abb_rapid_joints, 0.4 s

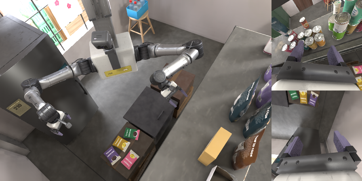R joints 126 59 -104 96 109 -103 155, 493 -372 158, 5 2 -100, 88 -47 4, 94. L joints 125 51 -102 117 -124 103 63, 540 318 207, 69 53 -50, 34 -84 -43, 72. Torso joints 255. Base. Camera 984 91 1126, -53 0 -85, 21 97 -13
T_ROB_R: MoveAbsJ [125.9,59.3,-103.6,96.2,109.0,-102.7,155.5], vmax, fine, tool0;
T_ROB_R: g_MoveTo 94.0;
T_ROB_L: MoveAbsJ [124.5,51.1,-101.6,116.9,-124.3,102.8,62.8], vmax, fine, tool0;
T_ROB_L: g_MoveTo 72.0;
Set_torso [254.6];
Set_base [0.0,0.0,0.0];

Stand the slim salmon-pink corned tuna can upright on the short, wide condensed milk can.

T_ROB_L: MoveAbsJ [123.6,57.1,-101.0,122.1,-136.5,100.9,73.1], vmax, fine, tool0;
Set_base [-0.1,0.1,0.0];
